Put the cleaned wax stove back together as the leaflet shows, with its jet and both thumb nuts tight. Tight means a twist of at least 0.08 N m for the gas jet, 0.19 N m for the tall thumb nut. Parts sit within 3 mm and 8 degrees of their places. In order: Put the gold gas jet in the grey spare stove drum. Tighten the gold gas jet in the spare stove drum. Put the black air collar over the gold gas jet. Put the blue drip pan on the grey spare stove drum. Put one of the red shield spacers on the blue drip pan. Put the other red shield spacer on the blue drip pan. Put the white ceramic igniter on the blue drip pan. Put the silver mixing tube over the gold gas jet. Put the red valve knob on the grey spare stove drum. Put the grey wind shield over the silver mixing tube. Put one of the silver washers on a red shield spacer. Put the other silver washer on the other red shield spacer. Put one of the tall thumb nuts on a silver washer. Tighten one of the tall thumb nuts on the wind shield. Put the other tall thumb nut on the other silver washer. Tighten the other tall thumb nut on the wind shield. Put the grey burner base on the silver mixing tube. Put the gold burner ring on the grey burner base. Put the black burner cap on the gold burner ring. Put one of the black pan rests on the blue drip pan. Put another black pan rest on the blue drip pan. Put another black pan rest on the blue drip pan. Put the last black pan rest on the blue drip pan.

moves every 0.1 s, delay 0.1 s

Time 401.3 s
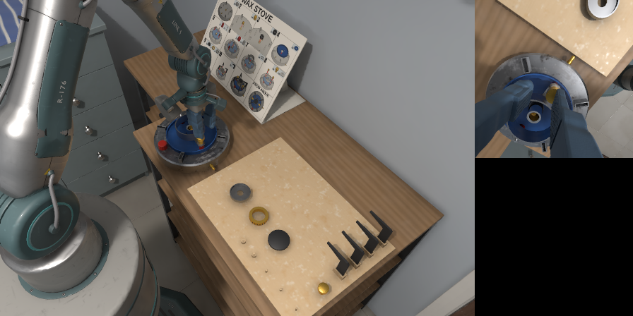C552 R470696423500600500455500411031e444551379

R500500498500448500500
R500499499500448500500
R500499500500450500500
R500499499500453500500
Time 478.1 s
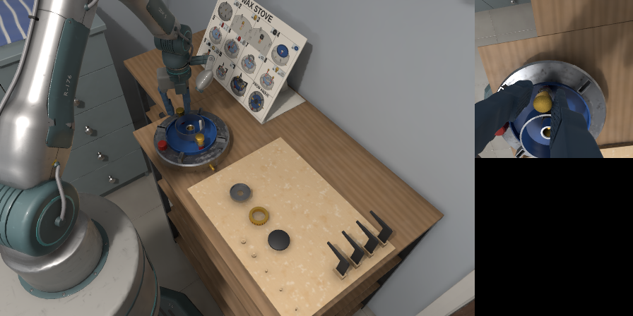C552 R456702452500600500599500517031e437562395

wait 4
R501499499
R502499499500499500500
R502499500500493500500
R500499501500487500500
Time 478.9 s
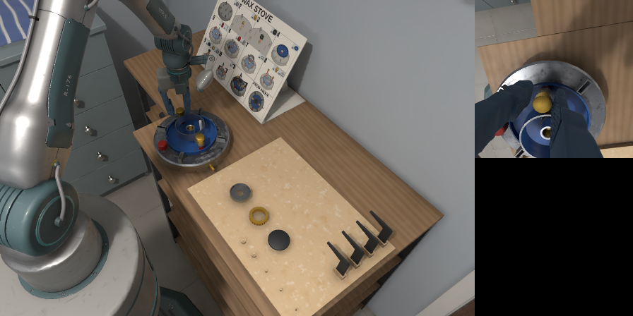C552 R457702452500600500598500519031e437563395

R498499501500484500500
R497499500500484500500
R498498500501484500500
R498498500501484500500
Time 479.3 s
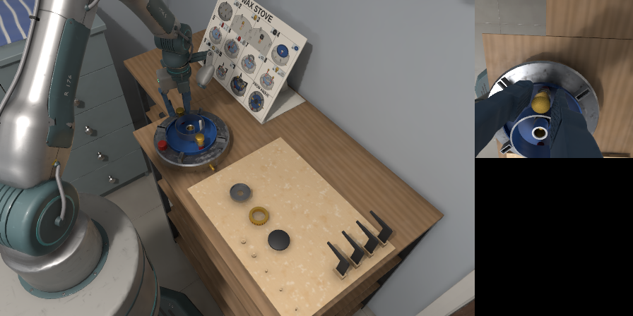C552 R456702453500600499591500541031e436563396

R498499500500484500500
R498499500500484500500
R498499500500484500500
R498498499500485500500
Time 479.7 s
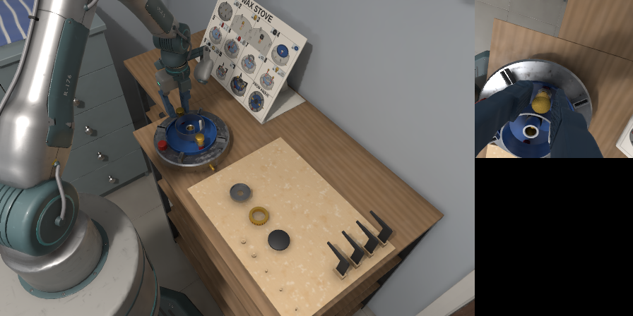C552 R455702453500600500579500562031e436563396

R498498498500491500500
R498498497
hold
hold
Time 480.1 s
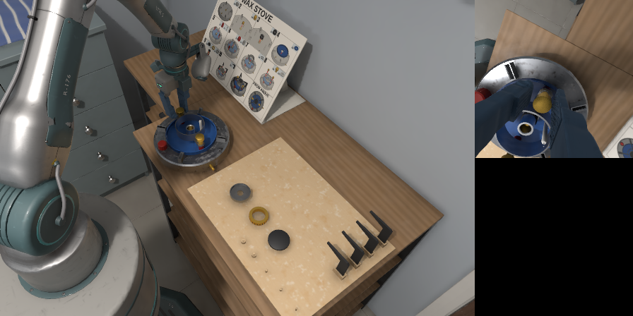C552 R454702453500600499571500570031e435563396

R500498499501500500496
hold
R500498498500500500500
hold
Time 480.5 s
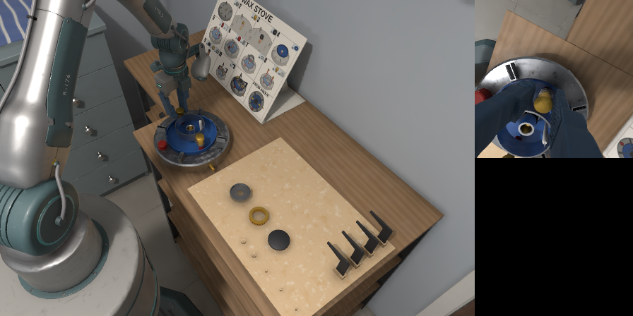C552 R454701453500600500571500570027e435563396

R500499499
R500499499500500500494
hold
hold
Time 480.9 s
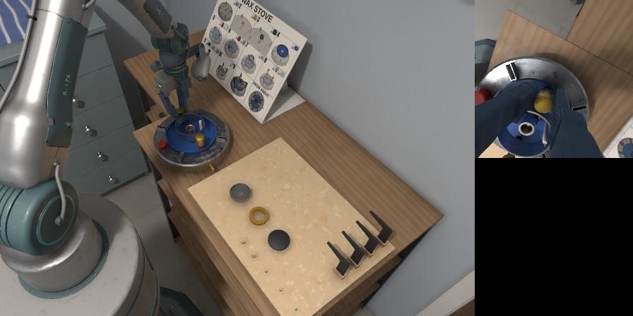C552 R454702453500600500571500570024e435563396

R500499499500500500490
R500499499500500500490
R500498499500500500490
hold
hold
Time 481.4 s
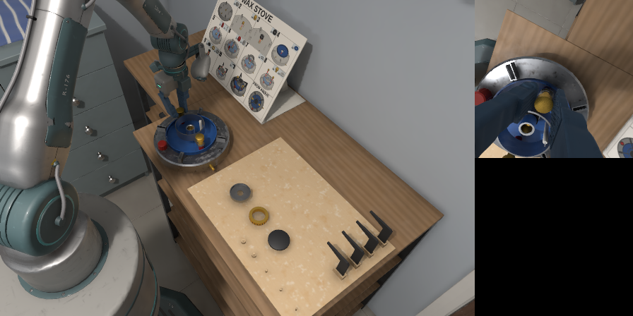C552 R454702453500600500571500570023e435563396

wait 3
R500499499500502501500
R501499499500505501500
R501499499500507500500
R501499499500508500500
R501499499500509500500
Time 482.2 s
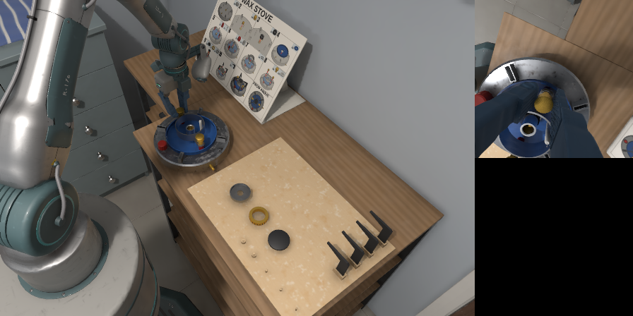C552 R454702453500600500576500565023e436563396

R501499499500509500500
R501499499500508500500
R501499499500507500500
hold
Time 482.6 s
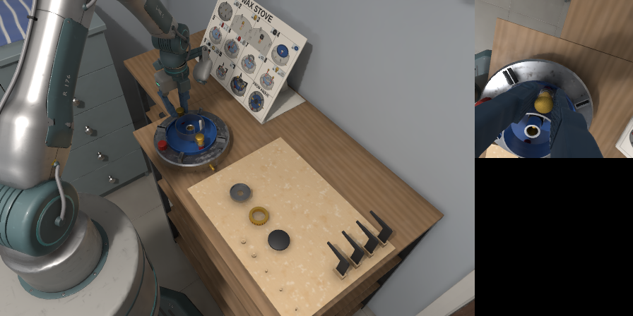C552 R455702452500600500583500556023e436563396

hold
R500499499500503500500
R501499499500506500500
R501499499500508500500
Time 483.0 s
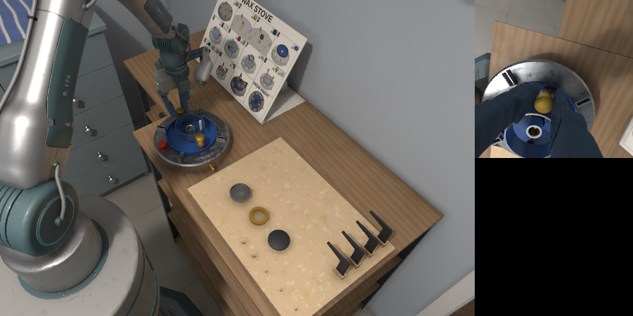C552 R455702452500600500585500553023e436563396

R501499499500508500500
R501499499500509500500
R501499499500509500500
R501499498500508500500
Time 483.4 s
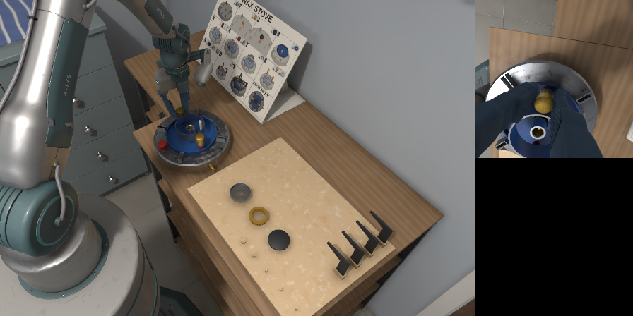C552 R455702452500600500591500542023e436563396

R501499498500507500500
hold
hold
R500499498500503500500
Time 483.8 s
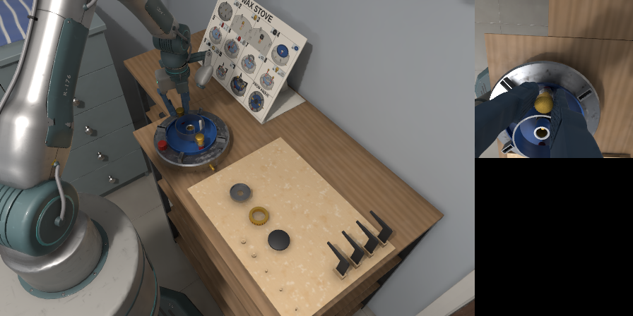C552 R455702452500600500593500536023e436563395

R500499498500506500500
R501499498500507500500
R501499498500507500500
R501499498500507500500
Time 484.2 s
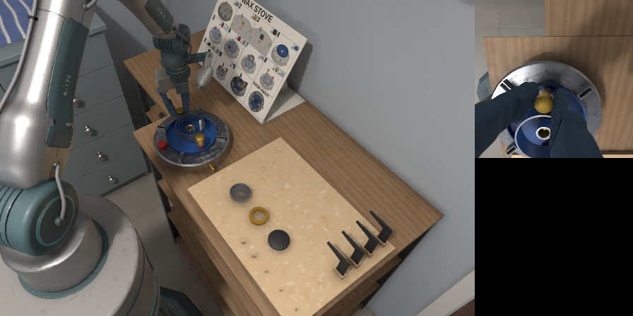C552 R456702452500600500596500529023e436562395

R501499498500507500500
R501499498500507500500
R501499498500507500500
hold
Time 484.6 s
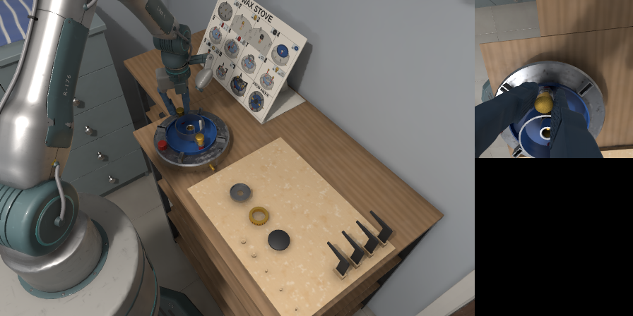C552 R456702452500600500598500520023e436562395

hold
R501499499500501500515
R501499499500500500508
hold
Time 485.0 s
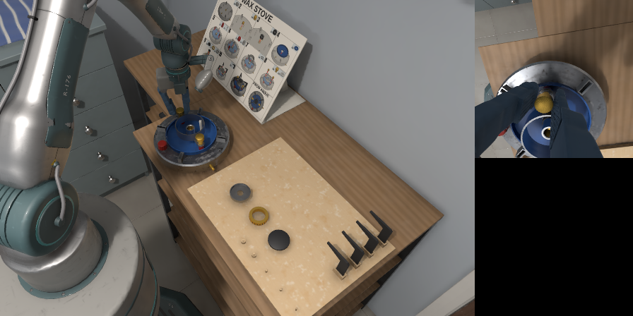C552 R456702452500600500599500517024e437562395

R500499499
hold
hold
hold
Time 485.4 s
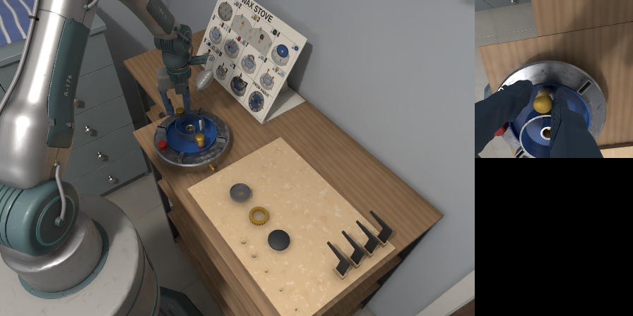C552 R456702452500600500598500517032e437563395

hold
R501499499
R502499499
R501498500500494500500
R500498501500487500500
R498498501500484500500
